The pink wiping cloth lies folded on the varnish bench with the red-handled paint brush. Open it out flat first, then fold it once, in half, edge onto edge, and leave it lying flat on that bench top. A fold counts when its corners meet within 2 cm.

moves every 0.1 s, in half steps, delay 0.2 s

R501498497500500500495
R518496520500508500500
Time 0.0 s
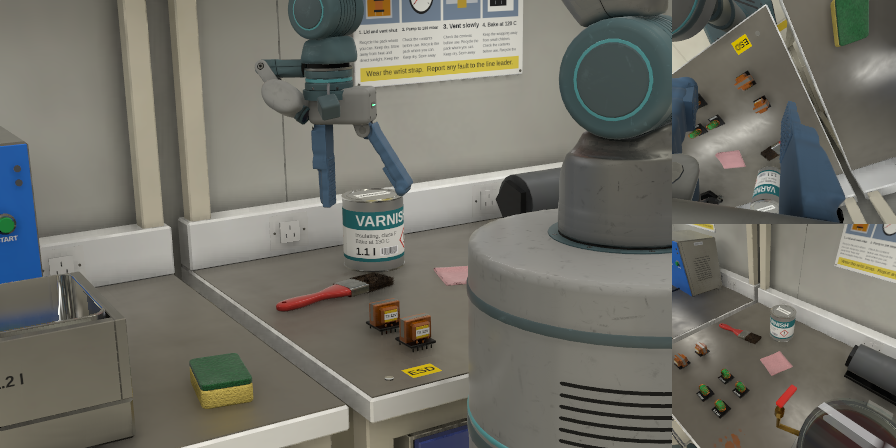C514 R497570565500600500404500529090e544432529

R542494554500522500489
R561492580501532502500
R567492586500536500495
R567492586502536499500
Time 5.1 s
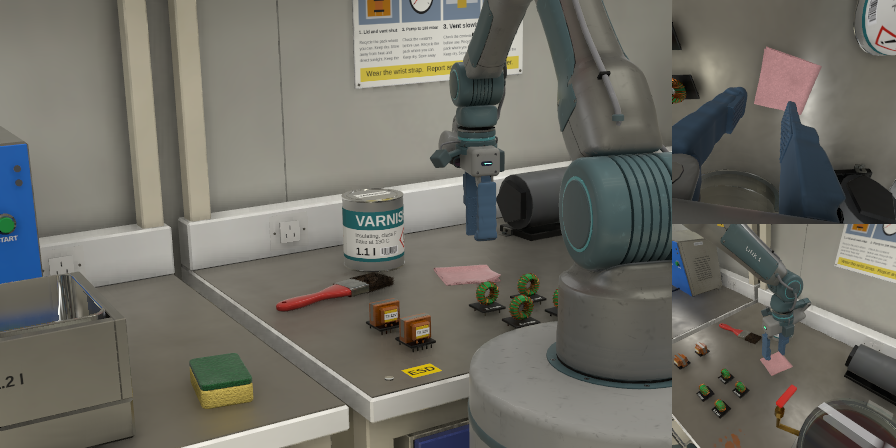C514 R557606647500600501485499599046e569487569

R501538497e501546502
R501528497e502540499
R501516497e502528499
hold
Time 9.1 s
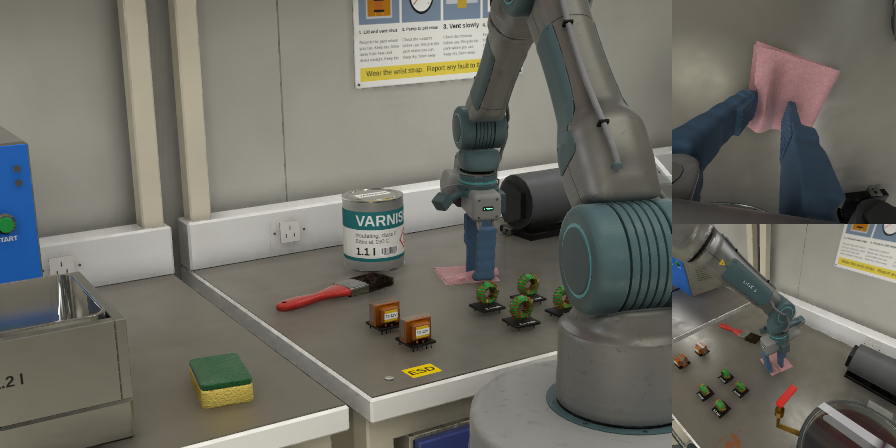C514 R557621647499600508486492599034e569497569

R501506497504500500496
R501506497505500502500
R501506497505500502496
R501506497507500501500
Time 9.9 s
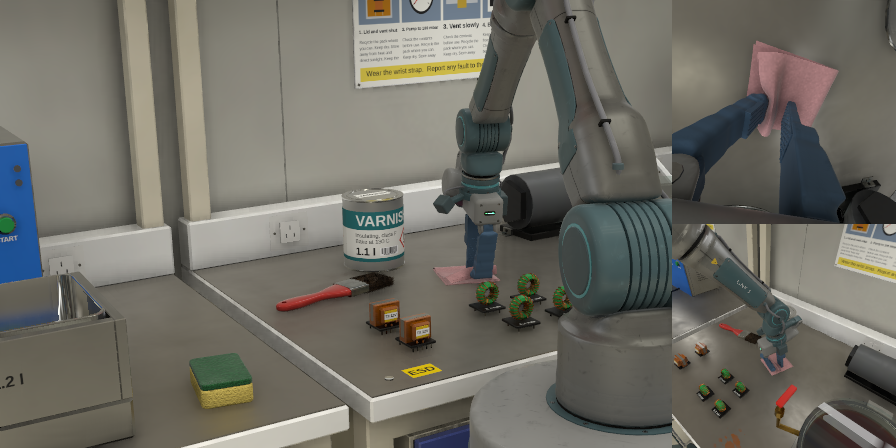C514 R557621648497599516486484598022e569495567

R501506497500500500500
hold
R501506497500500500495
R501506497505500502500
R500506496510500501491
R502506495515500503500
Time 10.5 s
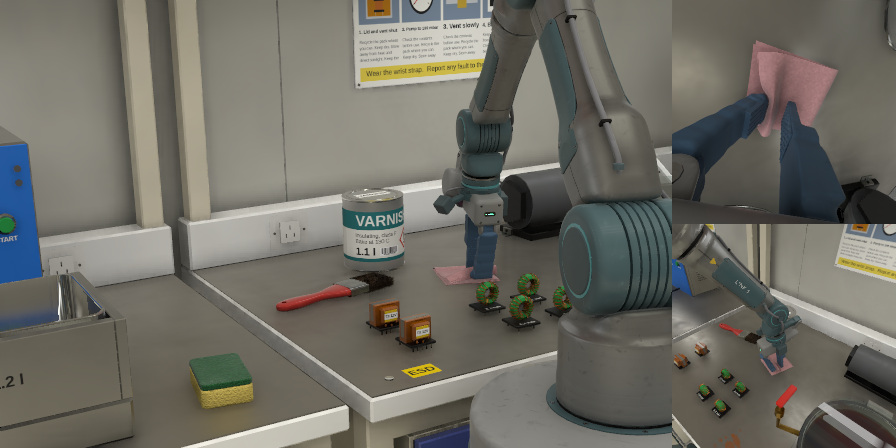C514 R557621648498599517486483598017e569495566

R502506495517500502496
R502502495513500502500
R500500496507500501493
hold
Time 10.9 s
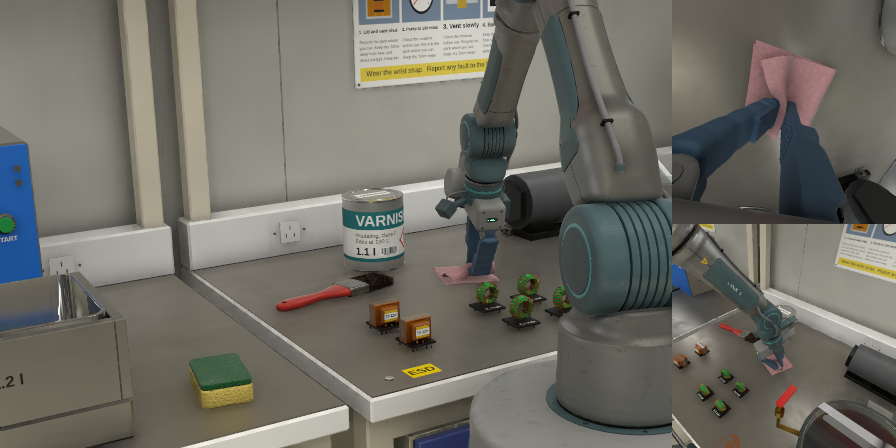C514 R557621648496596528486472595007e570492563

hold
hold
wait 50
R502498499498500501500
R501482506488500500500
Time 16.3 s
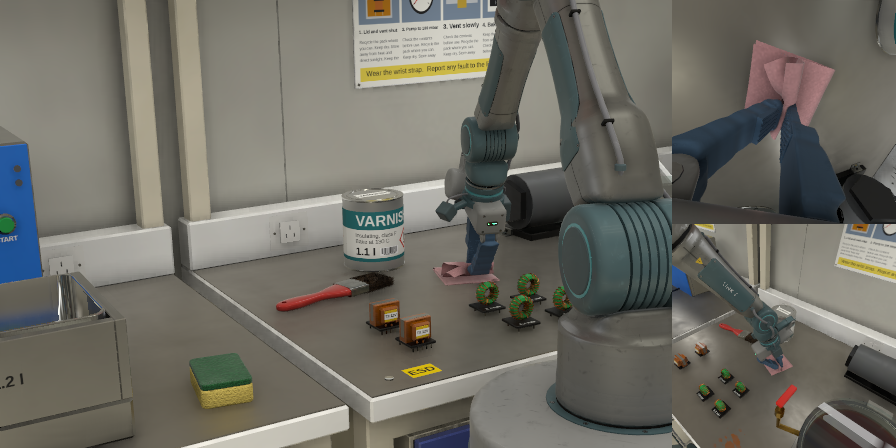C514 R557621647496595530486470594004e570492562

R500464512480500497500
R499468510485500497500
R501484502
hold
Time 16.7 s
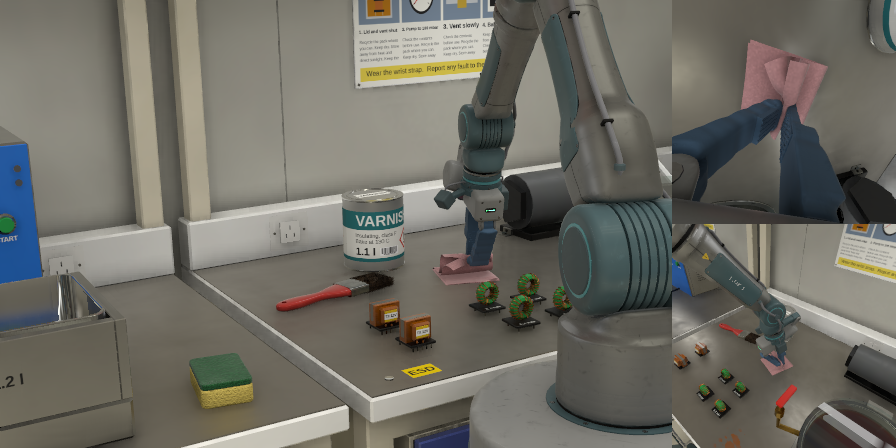C514 R556617649497598521486479597004e570493563

R501496497500500500500
R501498497
hold
hold
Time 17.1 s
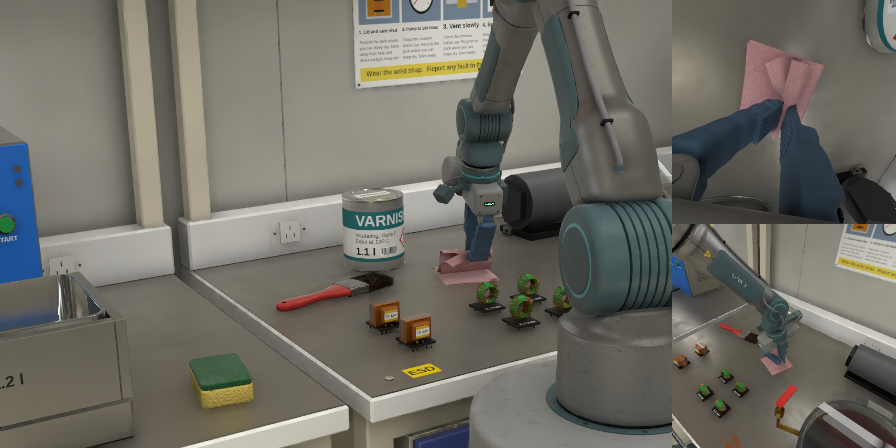C514 R556617649497598520486480597004e569493564

R500494500
R499478507497500499500
R498462517493500499500
R497462531493500499500
R495474544493500499500
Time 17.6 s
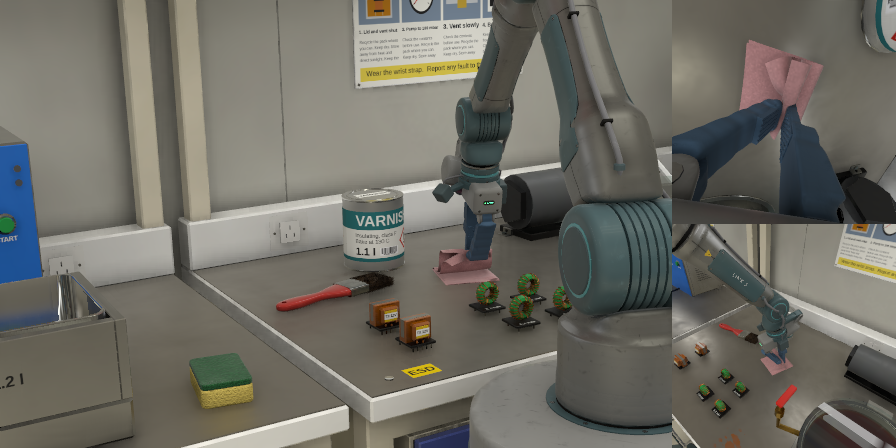C514 R556615650497598519486481597004e569493564

R494488550493500499500
R493496552493500499500
R495504551493500499500
R495510551493500499500
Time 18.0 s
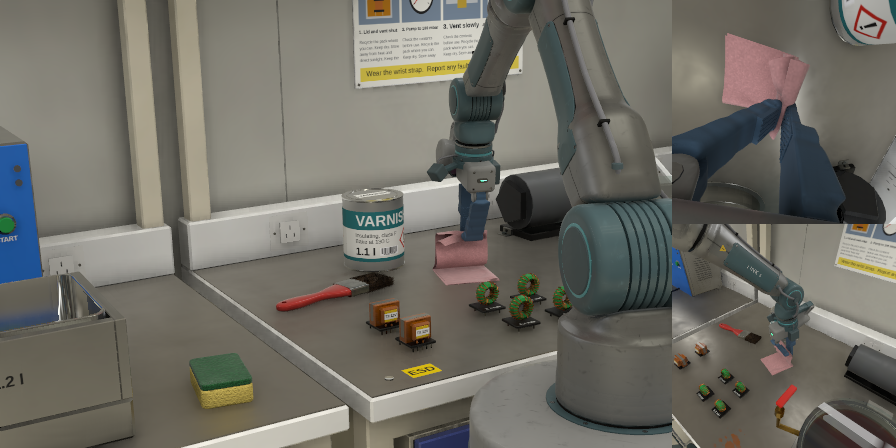C514 R555610658498599513486487598004e569497569

R494518547495500498500
R494526542495500498500
R495536532495500498500
R498540522493500499512
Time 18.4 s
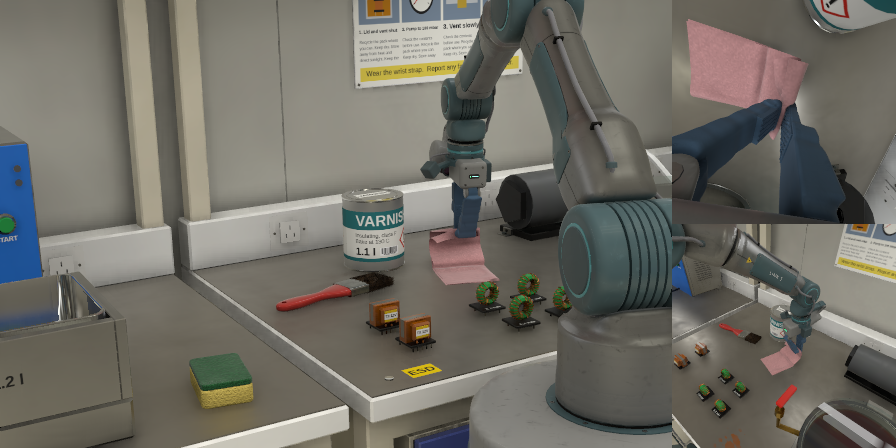C514 R554612669499600507486493599004e567507579

R499526510
hold
hold
hold
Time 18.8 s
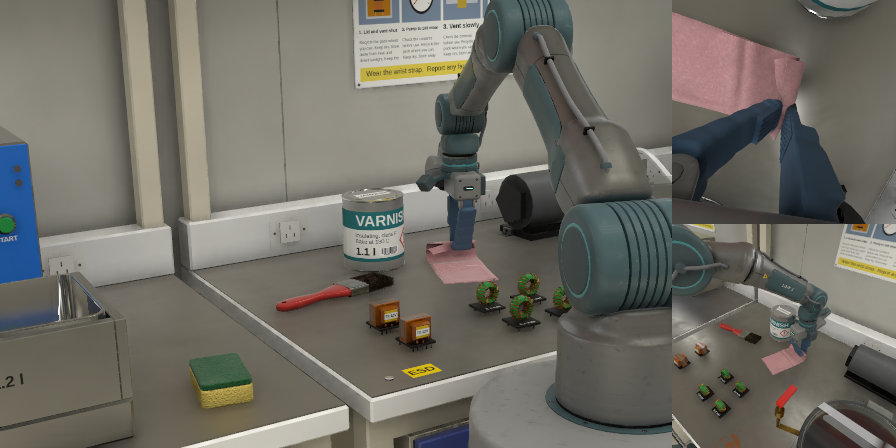C514 R553620675500600502486498599007e566517587

R501496502
R501492506
R500484509
R499478507
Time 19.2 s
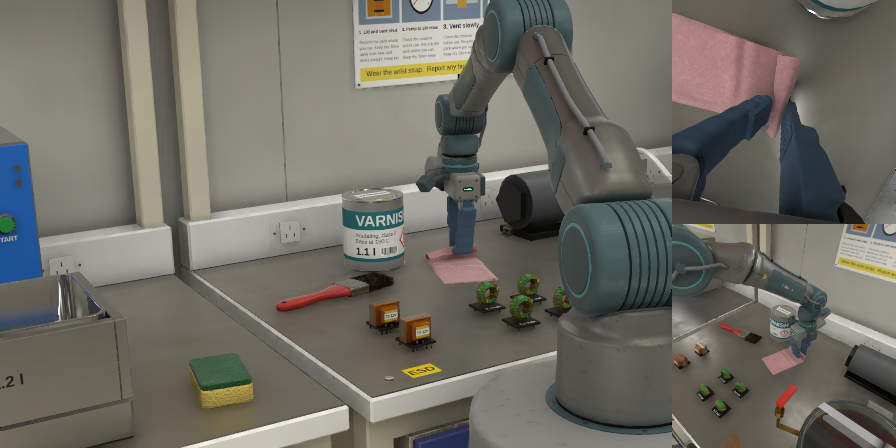C514 R553620675499600503486497599016e566517587

R499482503
hold
hold
hold
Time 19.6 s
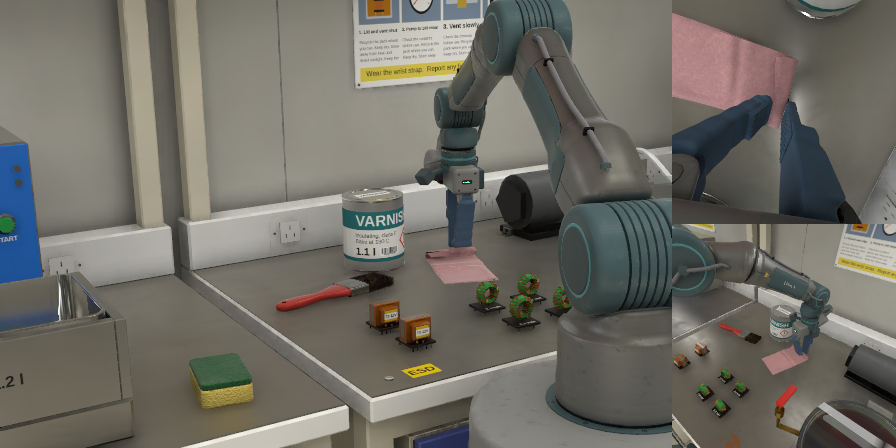C514 R552617677499600503486497599016e566517587

hold
R501470497
R501446497500494500500
R502446495500468500500
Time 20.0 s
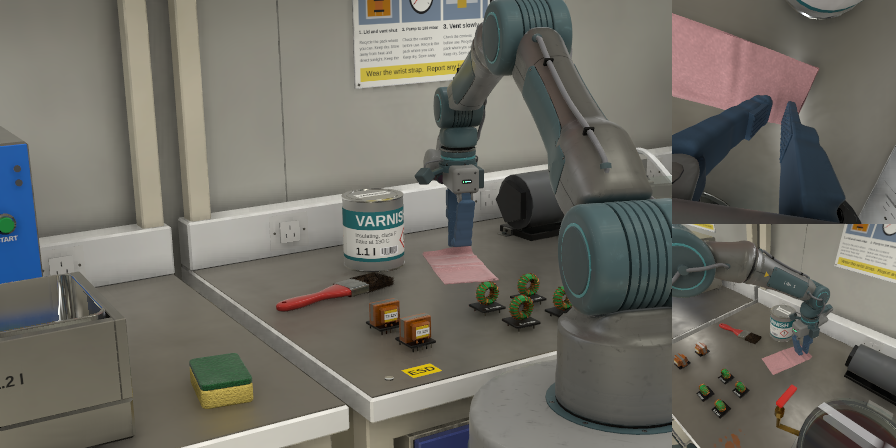C514 R552617677499600503486497599016e566517587

R502470487499440498500
R500484484499424498500
R500488479501420497500
R499490478499420498500
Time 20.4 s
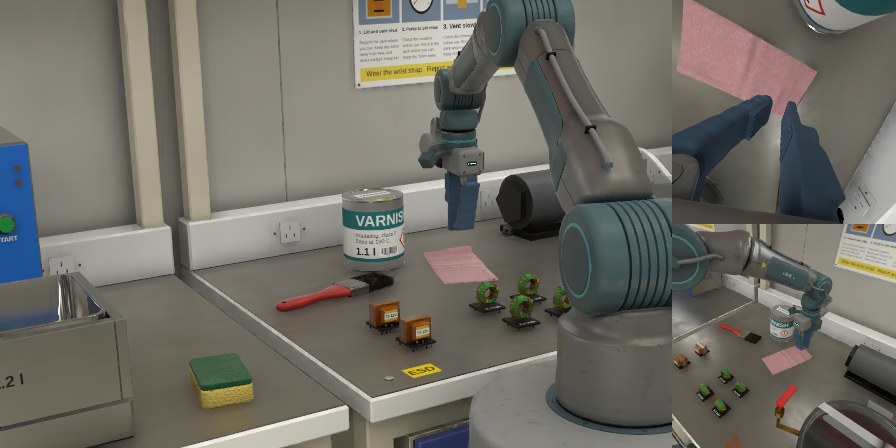C514 R552609676499600503465497594016e566514585

R499490478499420498500
R499492478499422498500
R500494475499422498500
R500494475499420498500
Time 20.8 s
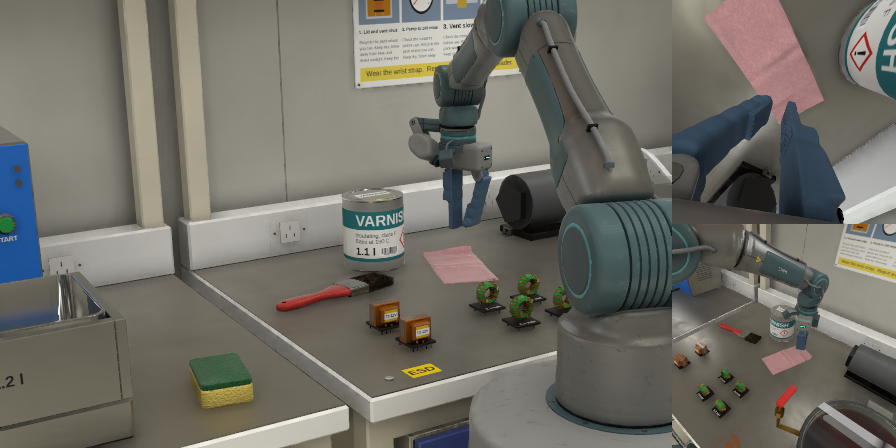C514 R552607672500600502416499554016e566509581

R501494477500420500500
R499496478500420500500
R501496477499420498500
R498496476499420498500
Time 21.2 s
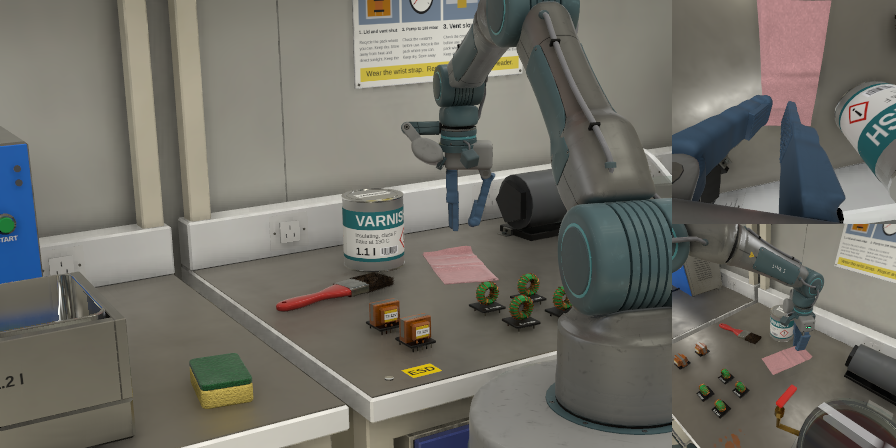C514 R552606667499600502400499500016e566506578

R500496475499420498500
R500496475499420498500
R500496475499422498500
R499496478498422501500
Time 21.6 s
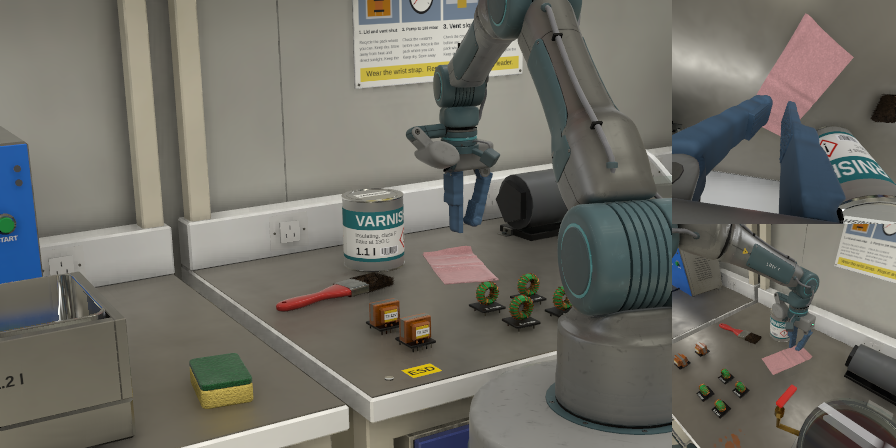C514 R551606663500600501416501446016e566503575

R499496478498420501500
R501498477500420500500
R500498475500420500500
R500496475500420500500
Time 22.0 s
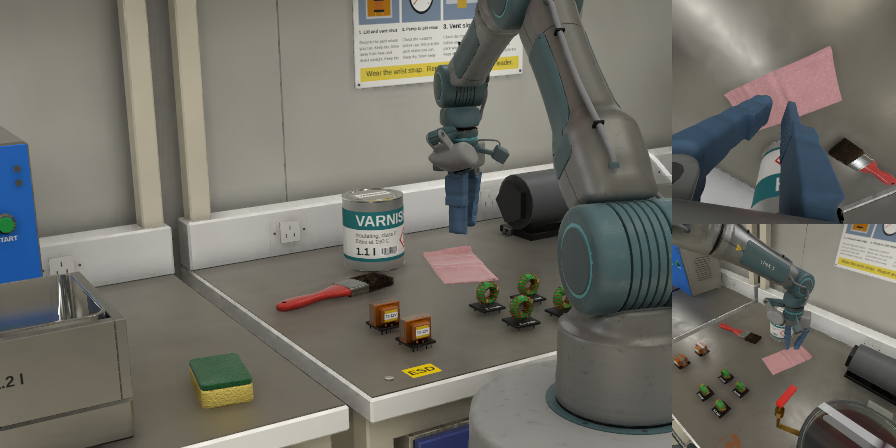C514 R551606659500600501452500412016e566501573

R500496479499426498500
R501498486499452498500
hold
hold
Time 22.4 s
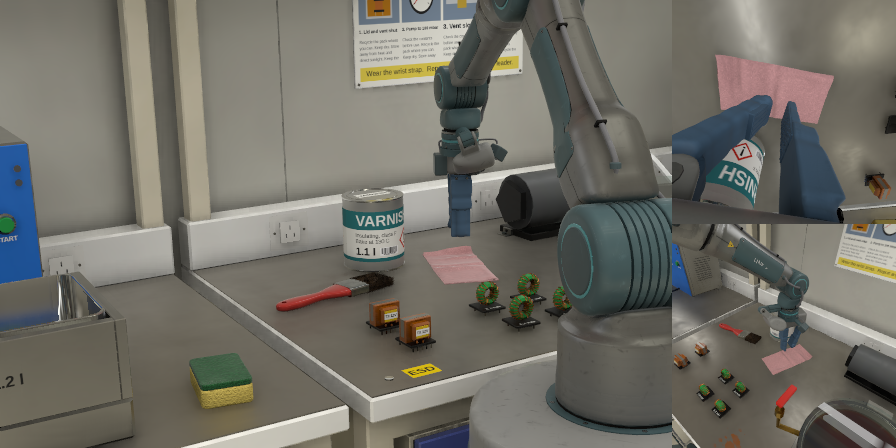C514 R551606654500600500506500400016e566499570

hold
R501508506500470500505
R502518515500440500510
R502526520500424500500
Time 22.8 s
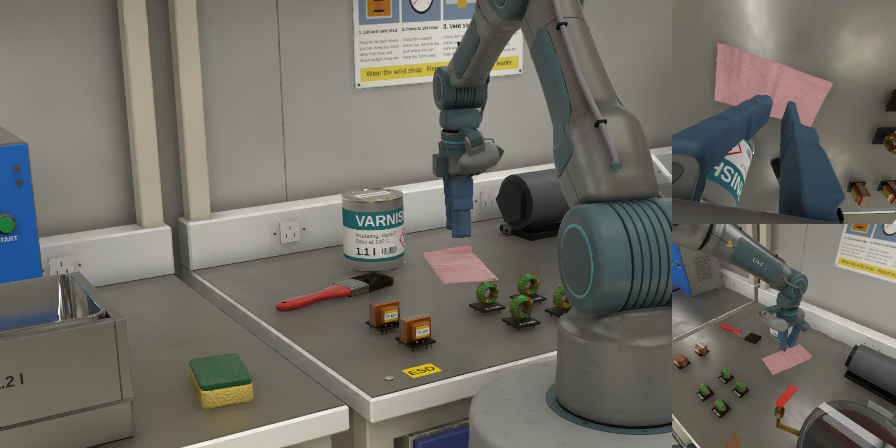C514 R551606654500600500516500401016e566499571

R503526517499424498504
R502528512499424498500
R501528511500424500500
R504530507500424500500
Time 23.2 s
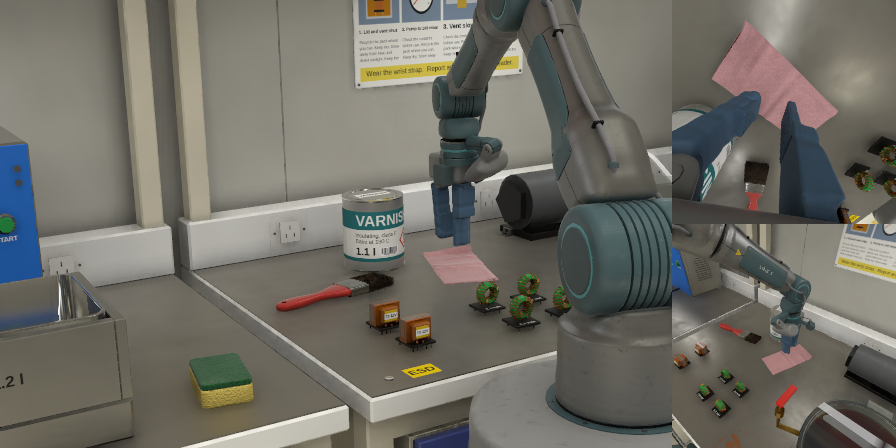C514 R551612658501600499564499423030e565504576

R503530505500430500500
R503526501500454500500
R501522497500482500500
R501514497
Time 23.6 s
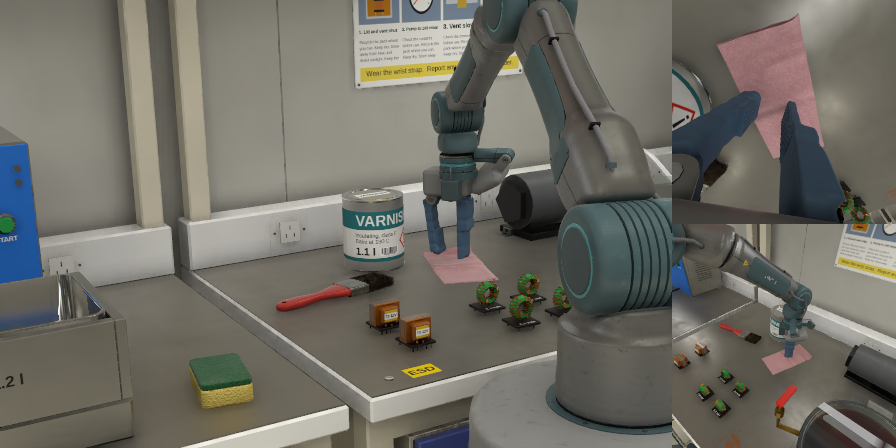C514 R551618660502600499591498460030e565507578

R501512497
hold
R502504496500504500500
R509504500500522500500
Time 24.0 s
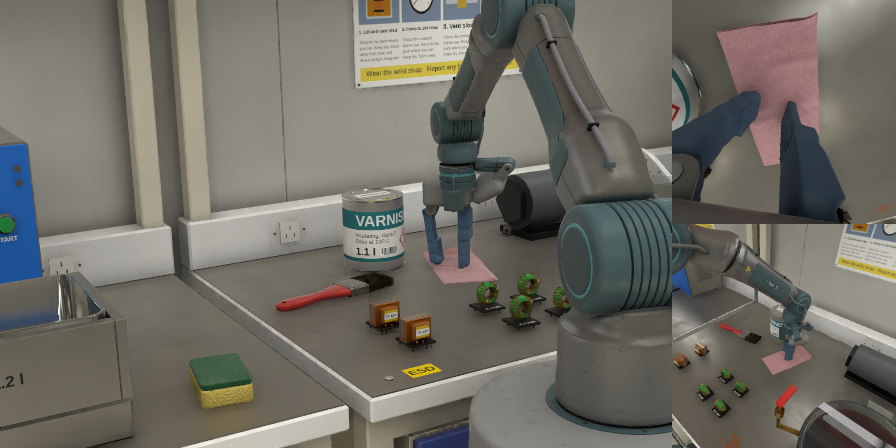C514 R551621660502600500594498467030e565508580

R516504505500542500500
R522504506500554500500
R521504504500556500500
R521504504500556500500
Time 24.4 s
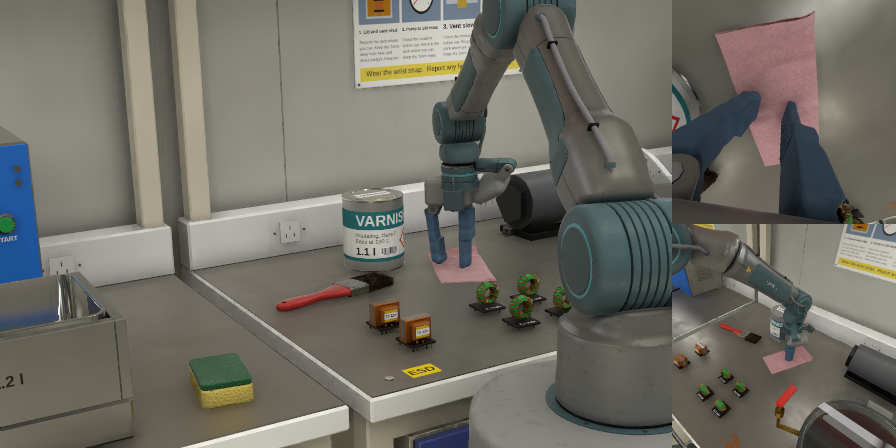C514 R553621661502600499587498450030e566509580

R521504504500556500500
R522504506500556500500
R522504506500556500500
R520506507500558500500
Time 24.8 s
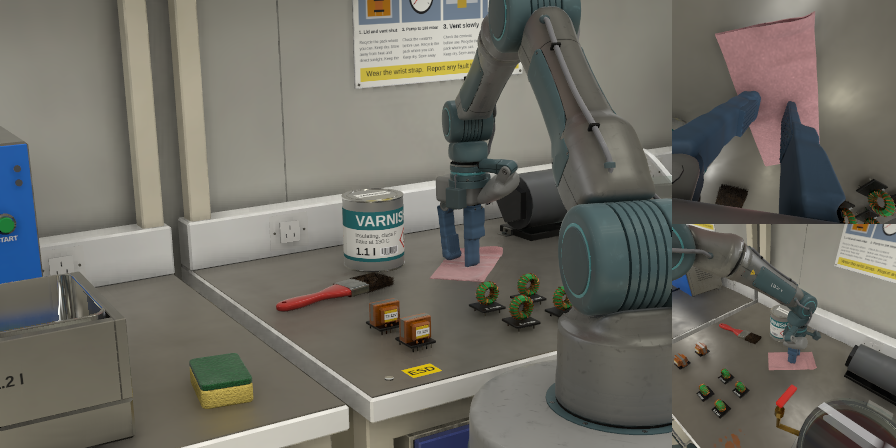C514 R556621662501600499565499424030e567509581

R519506505500558500500
R521504504500556500500
R523506503500556500500
R521506504500556500500
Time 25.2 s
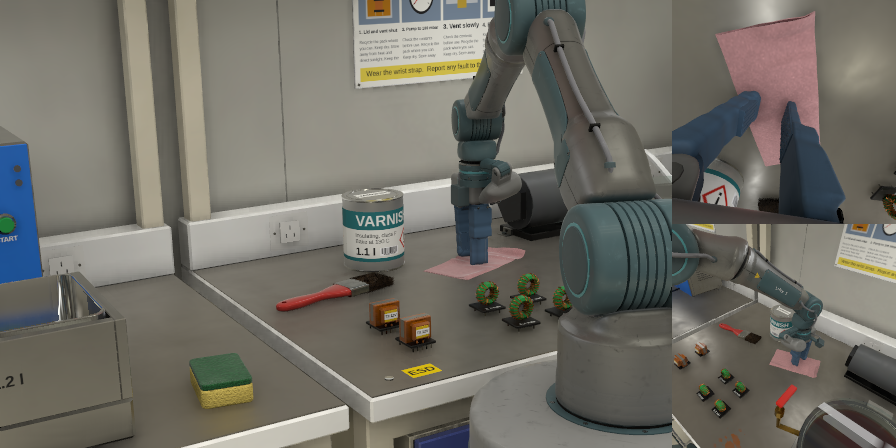C514 R561621664500600499525499403030e570511583

R521506504498556501500
R522506506498556501500
R522506506500556500500
R521506504499556498500
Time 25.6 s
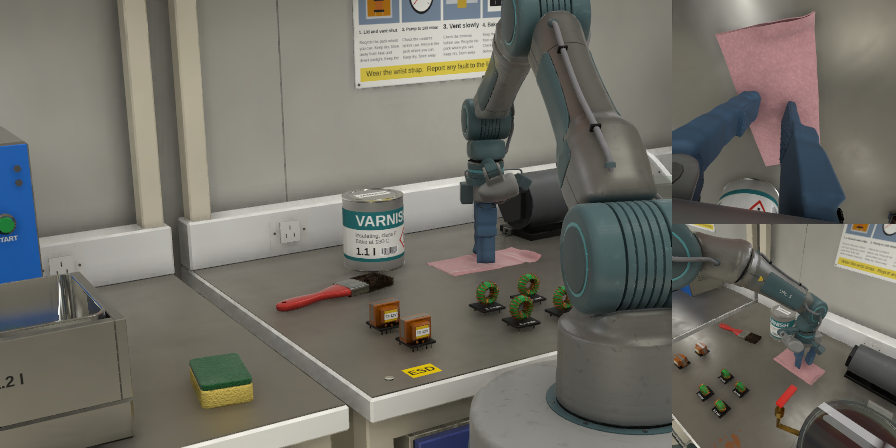C514 R565621666499600499487498401030e572512584

R518506504497554499500
R514506501498536501500
R508504498
R502492496
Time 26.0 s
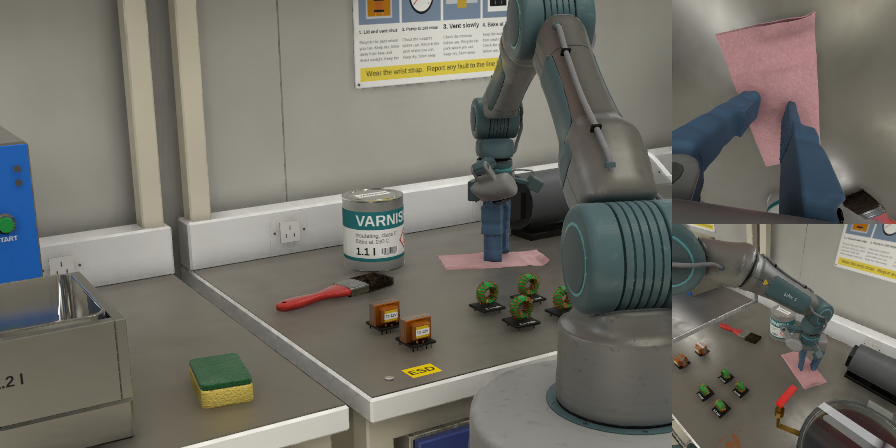C514 R568621667499600498455498411030e574513585

R502482496500496500516
R501474497502474499500
R501474497502450499500
R501476497502438499500
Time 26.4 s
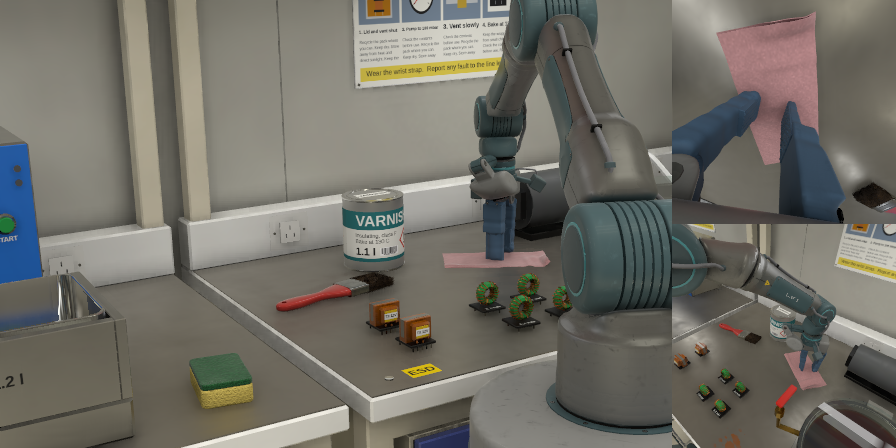C514 R569620668498600498452498413033e574512584

R502480499500440500500
R501486497500460500500
R501492497
hold
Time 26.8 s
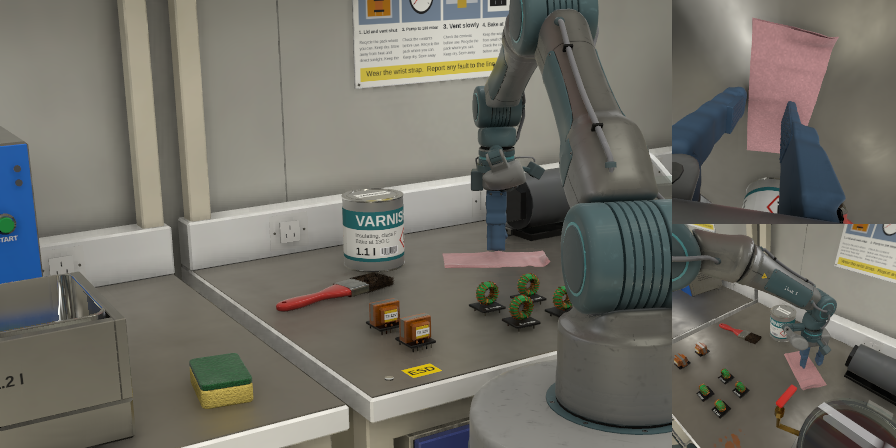C514 R569616668500600499487499401046e574510583

hold
R503518501491500500500
R504538502485500502500
R504542502487500501500
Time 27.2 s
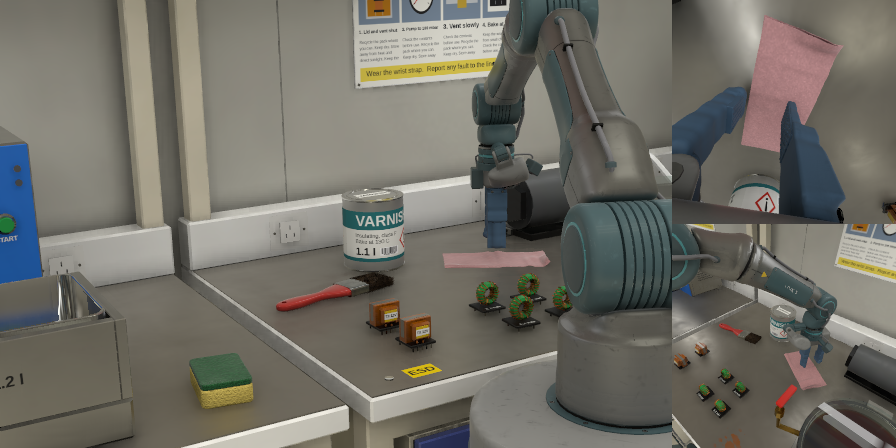C514 R569615668500600498494498400046e574510582

R502524499
R500508496
hold
hold
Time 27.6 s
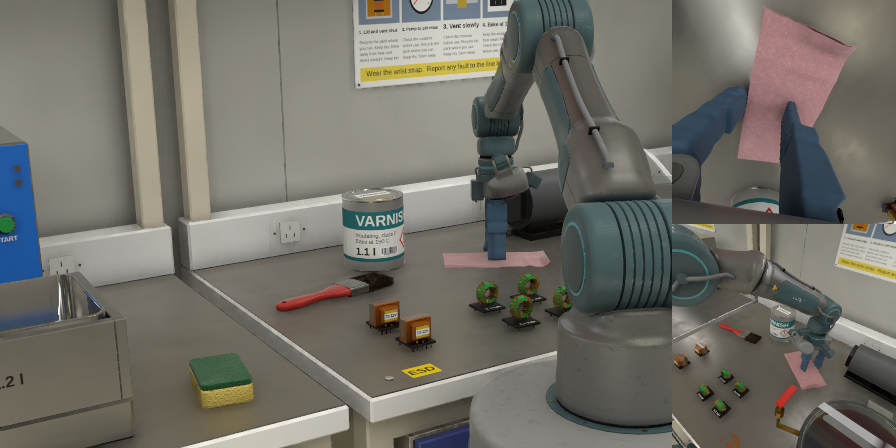C514 R569621669500600491494491401046e574517588

hold
hold
R500506496498500501500
R500506496496500500500
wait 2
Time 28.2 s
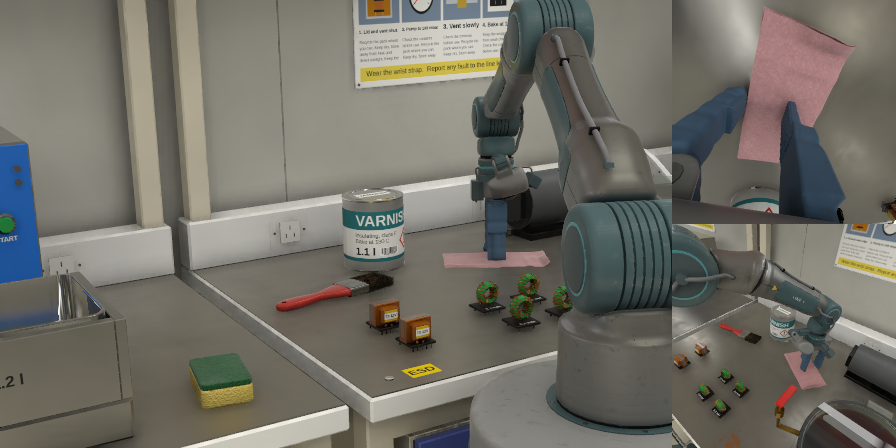C514 R569621668499600490494490401046e574518588

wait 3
R500504496500500500500
R500504496503500501497
hold
R502504496500502500493
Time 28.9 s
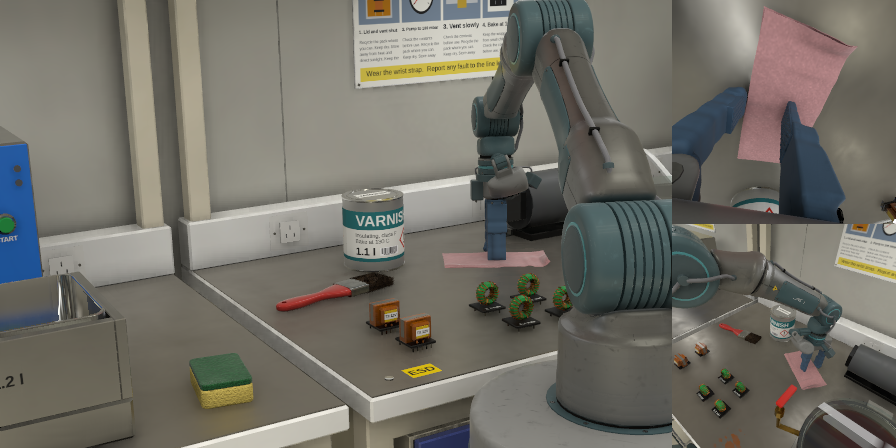C514 R569621669499600490494490401046e574518588

hold
R500504496500500500497
hold
R501504497497500499496
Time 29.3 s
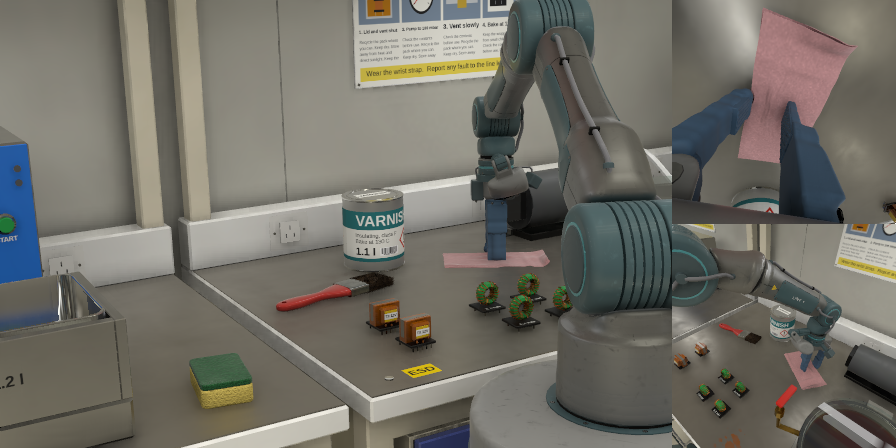C514 R569621669499600491493491401039e574518588

R502504496496500500500
R502504496496500500497
hold
R500504496496500500496
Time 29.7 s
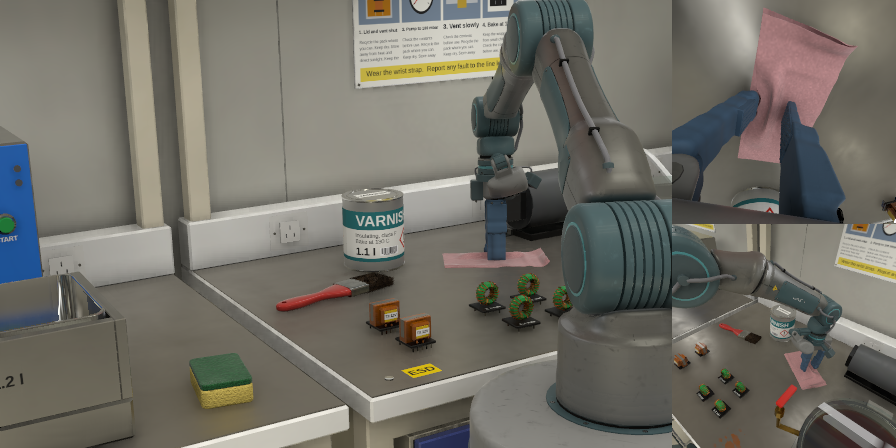C514 R569621669499599490494490401032e574518589

R500504496494500501500
R501504497493500499496
R502504496491500500500
R502504496491500500500
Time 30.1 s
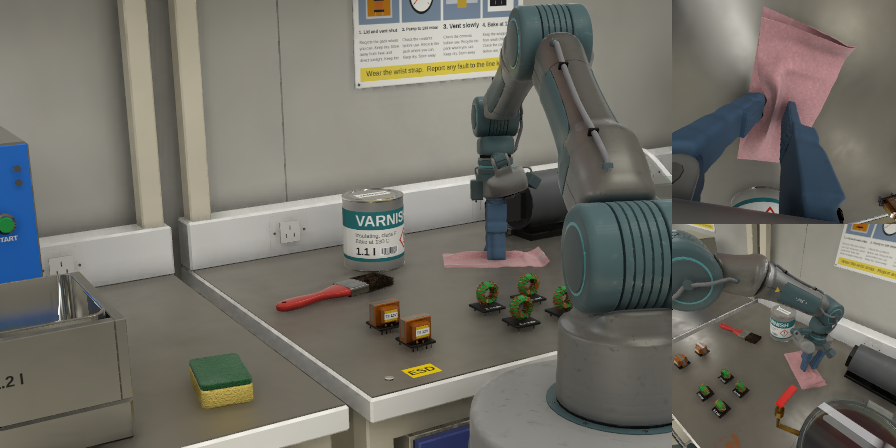C514 R569621668499599486494486401022e574521590

hold
R500504496
hold
hold
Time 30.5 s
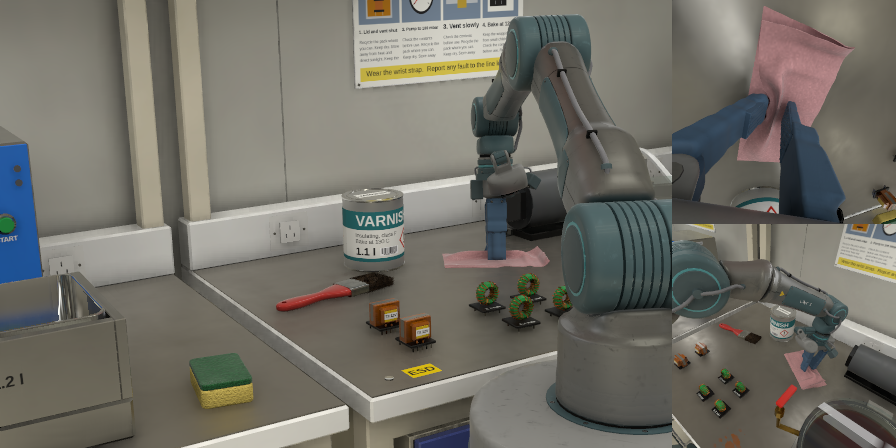C514 R569621669499598481494481402022e574524592

R501504497493500499495
R501504497487500501490
R501504497485500502500
R501504497487500501497
R501502497491500500500
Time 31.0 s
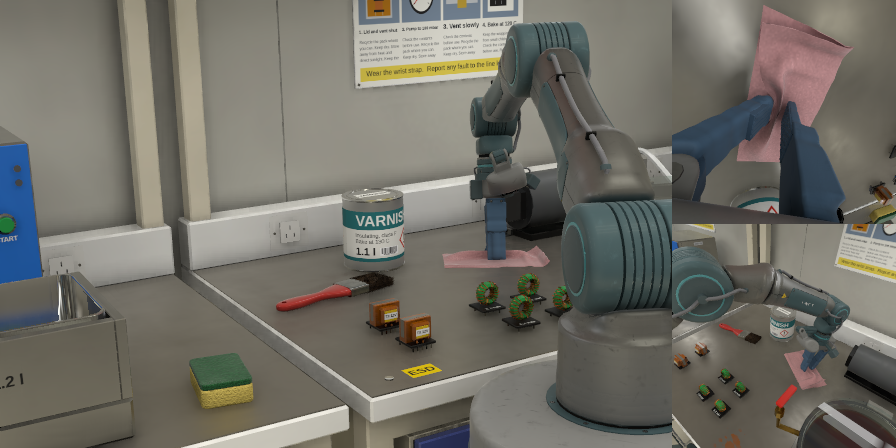C514 R569621669499597477494477403011e574527594

R500500496496500500493
R502498495
hold
hold
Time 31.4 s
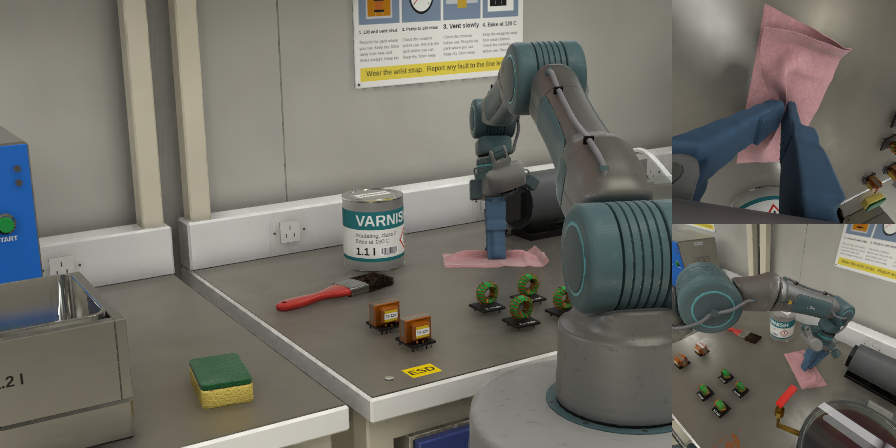C514 R569621669498595470494470405001e574533596

hold
hold
R501496497503500501500
R500480491512500500500
R500464484520500498500
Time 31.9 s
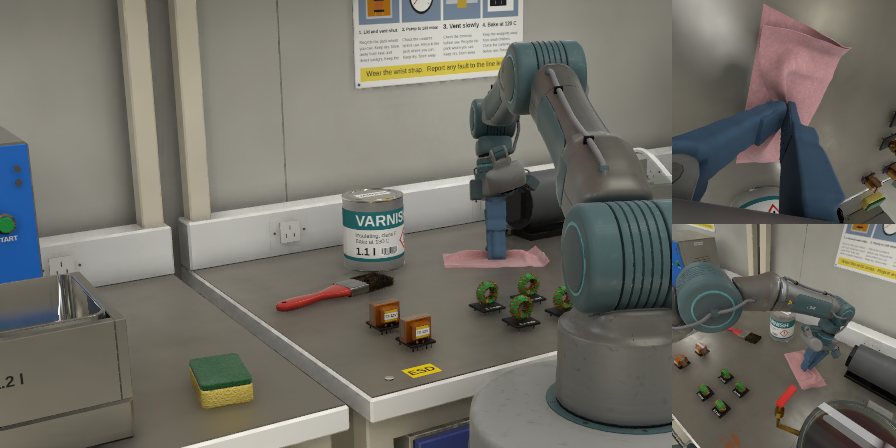C514 R569621668498595470494470405000e574533596

R500464484518500499500
hold
R502498499
hold
